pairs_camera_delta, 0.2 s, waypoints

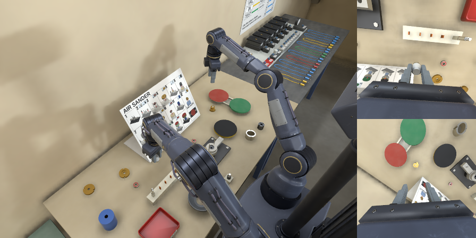R 172 -217 1222, 1 69 72, 12 71 -69, 48. L -97 169 1036, -3 68 74, -63 56 -54, 24. Base. Camera 969, -1 -70 -72

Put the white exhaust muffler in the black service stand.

R: position x=+0 y=+0 z=+0 | L: position x=+47 y=-20 z=+10 rotation rx=+0.1 ry=+0.2 rz=-0.1 grip=-11 | base forward=+0 left=+0 turn_left=+0.0
